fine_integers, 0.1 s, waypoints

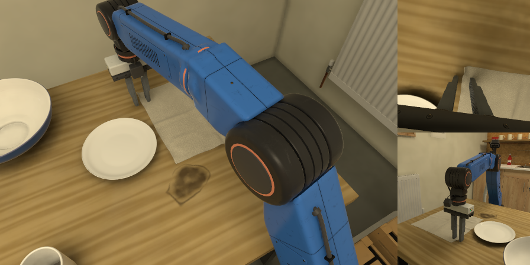R 404 -871 13, 0 0 -100, -100 0 0, 27. Camera 520 -246 647, -27 -54 -80, -89 46 -2
40422,-87060,1333,22254,-22167,65,2738

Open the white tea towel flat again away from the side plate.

40147,-87148,1133,22117,-22235,-14,1347
